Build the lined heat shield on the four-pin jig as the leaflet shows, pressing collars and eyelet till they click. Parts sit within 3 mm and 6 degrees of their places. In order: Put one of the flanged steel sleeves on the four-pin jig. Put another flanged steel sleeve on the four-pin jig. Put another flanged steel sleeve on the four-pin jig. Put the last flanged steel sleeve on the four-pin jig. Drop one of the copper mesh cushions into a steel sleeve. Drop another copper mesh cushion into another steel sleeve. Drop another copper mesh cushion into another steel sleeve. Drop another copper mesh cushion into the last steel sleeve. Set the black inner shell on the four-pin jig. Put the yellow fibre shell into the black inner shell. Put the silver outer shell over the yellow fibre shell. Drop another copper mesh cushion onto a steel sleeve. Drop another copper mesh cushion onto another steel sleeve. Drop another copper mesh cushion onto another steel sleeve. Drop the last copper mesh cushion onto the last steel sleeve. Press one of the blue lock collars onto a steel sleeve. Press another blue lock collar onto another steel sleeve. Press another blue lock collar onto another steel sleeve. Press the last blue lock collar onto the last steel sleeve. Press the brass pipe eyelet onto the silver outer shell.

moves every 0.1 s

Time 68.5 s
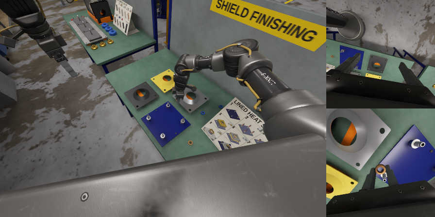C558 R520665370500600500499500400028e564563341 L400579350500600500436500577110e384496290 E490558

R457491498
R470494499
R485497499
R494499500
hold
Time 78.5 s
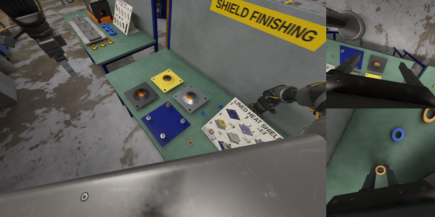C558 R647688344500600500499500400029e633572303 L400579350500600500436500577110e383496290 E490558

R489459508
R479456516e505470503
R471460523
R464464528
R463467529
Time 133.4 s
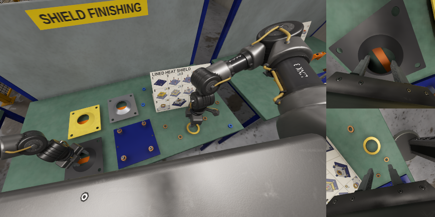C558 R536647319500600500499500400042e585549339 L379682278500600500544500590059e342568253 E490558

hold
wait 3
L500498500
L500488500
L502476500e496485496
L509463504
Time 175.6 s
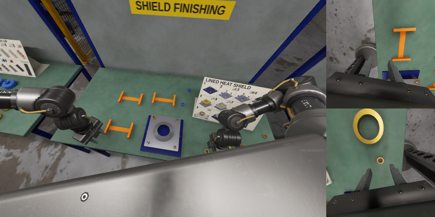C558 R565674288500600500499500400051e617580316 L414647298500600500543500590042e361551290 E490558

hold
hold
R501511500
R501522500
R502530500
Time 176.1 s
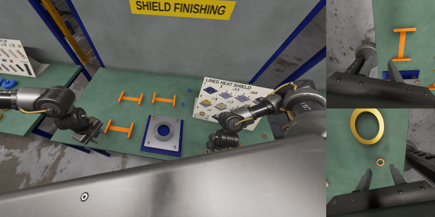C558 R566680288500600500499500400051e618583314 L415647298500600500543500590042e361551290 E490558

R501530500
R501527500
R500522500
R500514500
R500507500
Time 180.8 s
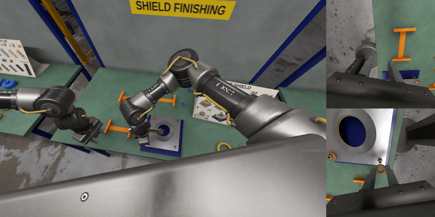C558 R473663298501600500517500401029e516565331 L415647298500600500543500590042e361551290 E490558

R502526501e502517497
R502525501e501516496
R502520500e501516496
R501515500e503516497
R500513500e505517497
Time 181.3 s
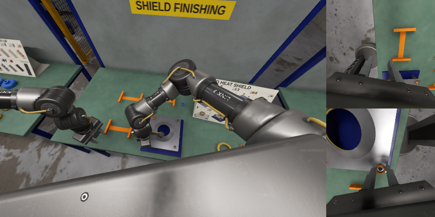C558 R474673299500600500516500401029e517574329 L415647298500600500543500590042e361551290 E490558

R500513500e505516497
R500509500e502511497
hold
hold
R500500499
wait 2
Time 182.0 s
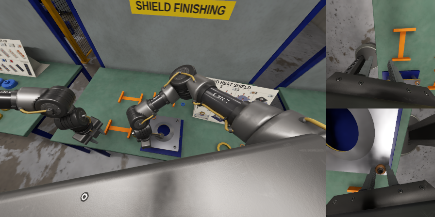C558 R474677299500600500516500401029e518578328 L415647298500600500543500590042e361551290 E490558

hold
R500500500500500500514
R500500500500500500513
hold
hold
R501494500
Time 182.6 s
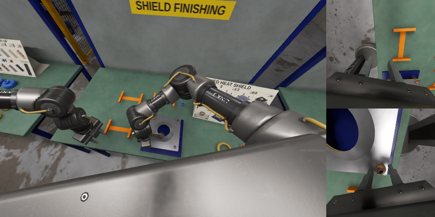C558 R474677299500600500516500401042e518578328 L415647298500600500543500590042e361551290 E490558

R501483500
R507472500500500500508
R520464499
R535468499e523474518
R548477499e527472518
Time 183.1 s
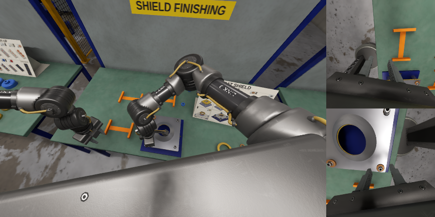C558 R481663298500600500516500401050e524569333 L415647298500600500543500590042e361551290 E490558

R556488499e533479517
R559494498e539489515
R558498498
R558501499
R557504499
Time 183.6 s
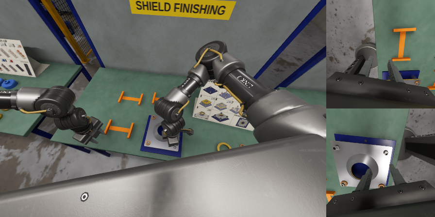C558 R510660297500600500516500401050e544564340 L415647298500600500543500590042e361551290 E490558

R557506499500500500500e559514503
R558507499e563513499
R558507498
R557506499
R557506499
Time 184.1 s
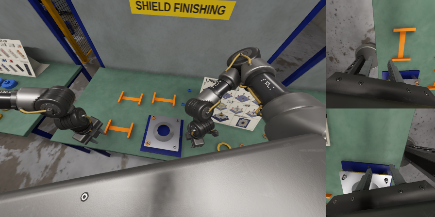C558 R539663297500600500516500401050e577569339 L415647298500600500543500590042e361551290 E490558

R557507499
R557507499
R558507499
R557506499
R558507499
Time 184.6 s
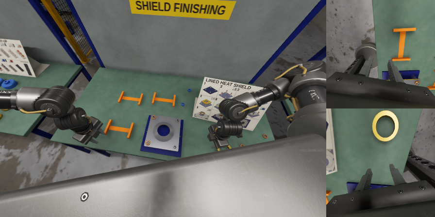C558 R568667296500600500516500401050e620569318 L414647298500600500543500590042e361551290 E490558

R557507499
R557507499
R556507500
R558507500
R557507501
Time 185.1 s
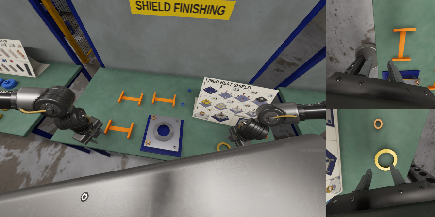C558 R597670296500600500516500401050e645561286 L415647298500600500543500590042e361551290 E490558

R557507500
R556507500
R549506500
R537505500
R522503500
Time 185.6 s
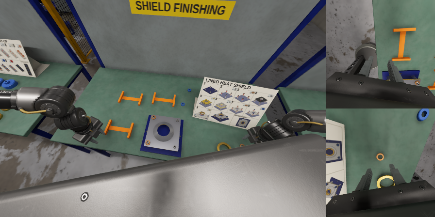C558 R623674295500600500516500401050e652555270 L414647298500600500543500590042e361551290 E490558

R510501500
R503500500
hold
hold
hold
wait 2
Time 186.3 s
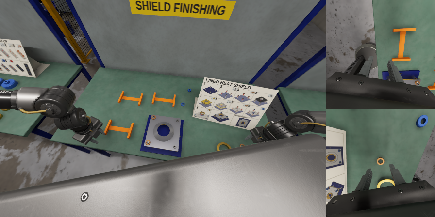C558 R626674295500600500516500401050e652554268 L415647298500600500543500590042e361551290 E490558

R499510500
R499521500
R499529501
R499531501
R499528501
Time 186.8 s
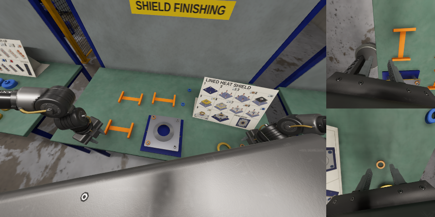C558 R625685296500600500516500401050e649560276 L415647298500600500543500590042e361551290 E490558

R500522499
R500513499
R500506500
R500502500
hold
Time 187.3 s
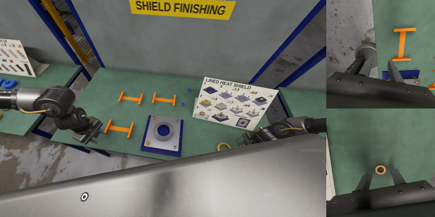C558 R625691295500600500516500401050e647564280 L415647298500600500543500590042e361551290 E490558

hold
R500500500500500500460
R500500500500500500460
R500500500500500500460
R500500500500500500466
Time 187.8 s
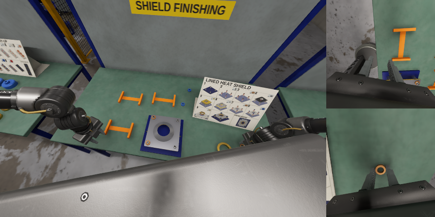C558 R625691295500600500516500401029e647564280 L415647298500600500543500590042e361551290 E490558

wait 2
R500498500
R500489500
R498478501
R488469504
R476465508
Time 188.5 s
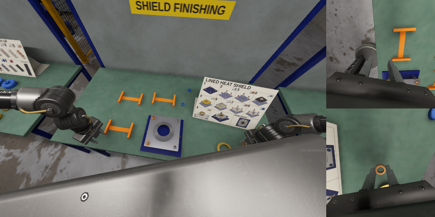C558 R622682297500600500516500401029e649560276 L414647298500600500543500590042e361551290 E490558

R462472513
R453484517
R448491520
R447491521500500500500
R448491519
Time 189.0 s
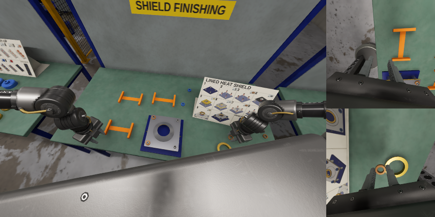C558 R601674305500600500516500401029e644563287 L415647298500600500543500590042e361551290 E490558

R448491518
R448491518
R448491519
R449491519
R448491519e455505545
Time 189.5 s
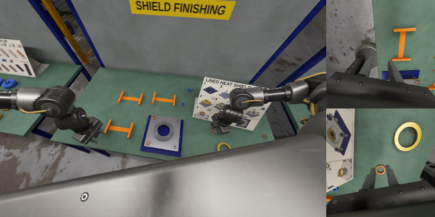C558 R575670315500600500516500401029e628569310 L415647298500600500543500590042e361551290 E490558

R448491519e452502543
R448491519
R448490519
R448490519
R448491519
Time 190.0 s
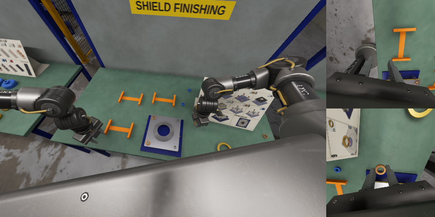C558 R546665326500600500516500401029e603570329 L415647298500600500543500590042e361551290 E490558

R448491519
R449491519e449494520
R451491517e449487518
R462492514e458485513
R474495509e472488508
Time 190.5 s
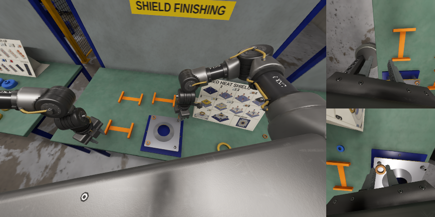C558 R523661334500600500516500401029e579566339 L415647298500600500543500590042e362551290 E490558

R487498505
R496499502
hold
R500499500
hold
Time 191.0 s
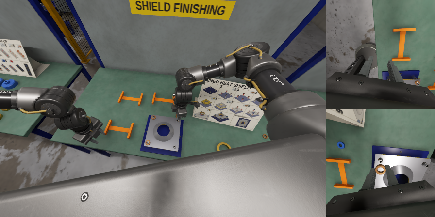C558 R520660335500600500516500401029e574564340 L414647298500600500543500590042e361551290 E490558

hold
hold
hold
hold
R502511500
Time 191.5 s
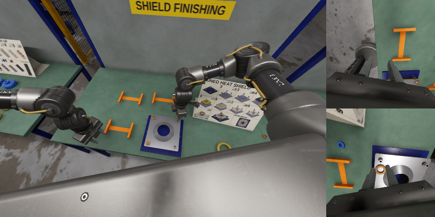C558 R520660335500600500516500401029e574564340 L415647298500600500543500590042e361551290 E490558

R502521499
R502527499
R502525500
R502520500
R501515499
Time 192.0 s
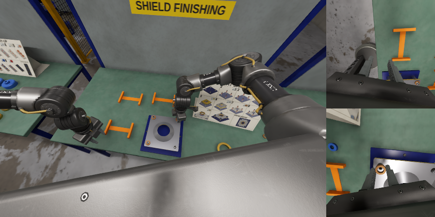C558 R521672335500600500516500401029e574572338 L415647298500600500543500590042e361551290 E490558

R500513500
R500513500
R500509500
R500504500
R500501500
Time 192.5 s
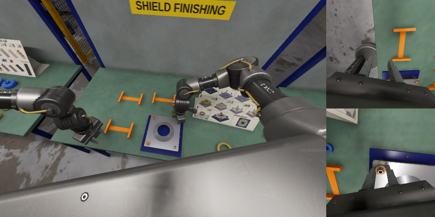C558 R522677335500600500516500401029e574576337 L415647298500600500543500590042e361551290 E490558

hold
hold
R500500500500500500515
R500500500500500500513
hold
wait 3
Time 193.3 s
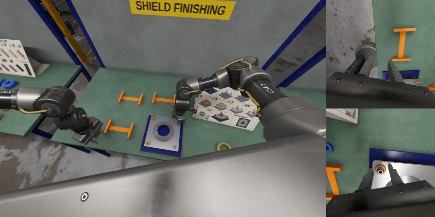C558 R521677335500600500516500401042e574576337 L415647298500600500543500590042e361551290 E490558

R500494500
R500483500
R508474499500500500508
R522470497e523476502
R537477494
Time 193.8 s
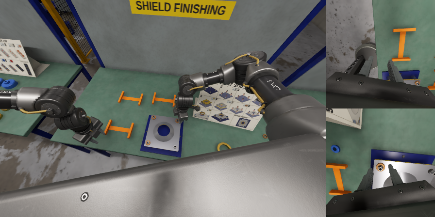C558 R524669335500600501516501401043e579570338 L415647298500600500543500590042e361551290 E490558

R548490492
R555501491
R557504491
R557504492e553495476
R556504492e550492474
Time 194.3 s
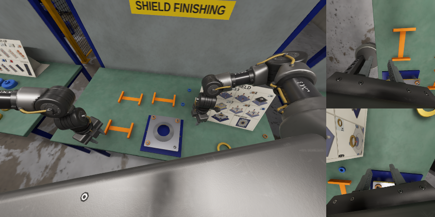C558 R548666331500600500516500401050e604566329 L414647298500600500543500590042e361551290 E490558

R556503491e548493470
R555503491
R556503491
R556504492
R556504491
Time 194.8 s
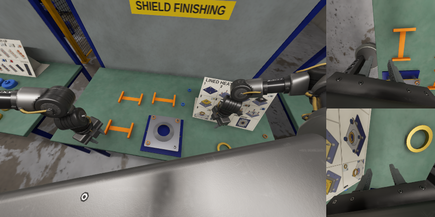C558 R580668326500600500516500401050e628563312 L415647298500600500543500590042e361551290 E490558

R555504491
R556503491
R555503492
R555503492
R555504492
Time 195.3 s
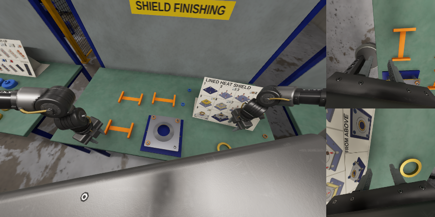C558 R606670322500600500516500401050e643559291 L415647298500600500543500590042e361551290 E490558

R556503492
R556503492
R556503491
R554503491
R556503491
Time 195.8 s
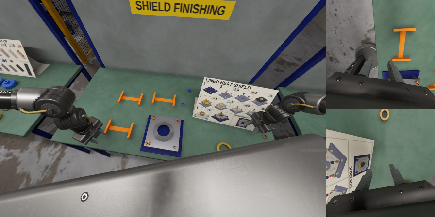C558 R637672317500600500516500401050e649556277 L415647298500600500543500590042e361551290 E490558

R555503492
R555504492
R555504492500500499500
R548503493
R535501495
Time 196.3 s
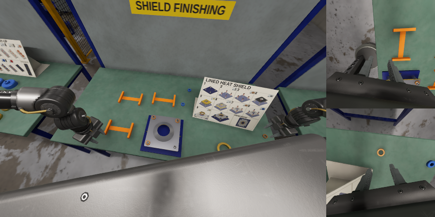C558 R665674312500600500516500401050e650556274 L415647298500600500543500590042e361551290 E490558

R521501497
R510500498
R503500499
hold
hold
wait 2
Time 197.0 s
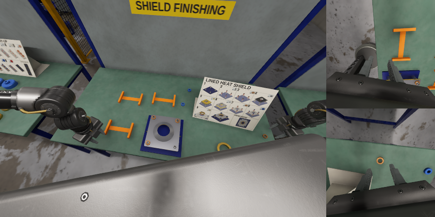C558 R670674311500600500516500401050e650557274 L415647298500600500543500590042e361551290 E490558

hold
R500510500
R500522501
R500531501
R500531501
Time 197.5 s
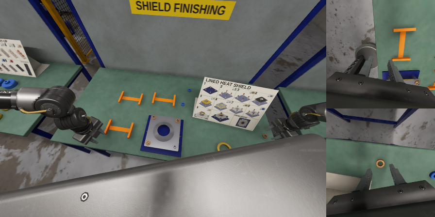C558 R670683312500600500516500401050e648562279 L415647298500600500543500590042e361551290 E490558

R500528500
R500522500500500500500e491517514
R500514500
R500506501
hold
